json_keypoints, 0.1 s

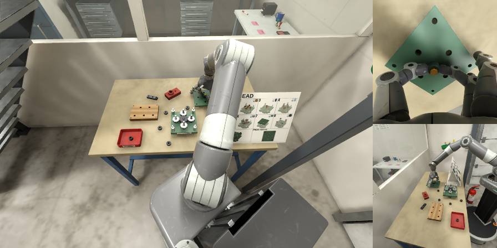R 551 -448 31, 6 1 -100, 98 20 6, 19, tips 0 -25 158, 30 95 176, 0 17 160, -30 97 176. Base. Head -36 55. Camera -1 113 795, 46 -34 -82, -59 -81 0
{"arm": {"points": [543.3, -449.6, 150.8, 531.9, -451.8, 29.8, 569.8, -444.0, 32.3], "thumb": [0.0, -24.8, 157.7], "index": [30.3, 95.4, 175.8], "middle": [0.0, 17.3, 159.7], "ring": [-30.3, 96.9, 175.7]}, "base": [0.0, 0.0, 0.000], "head": [-0.629, 0.960]}

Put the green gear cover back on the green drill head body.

{"arm": {"points": [543.4, -449.7, 166.6, 539.0, -450.5, 46.1, 562.8, -445.6, 47.6], "thumb": [0.0, -5.4, 147.0], "index": [30.3, 94.9, 176.0], "middle": [0.0, -12.3, 139.4], "ring": [-30.3, 96.4, 176.0]}}
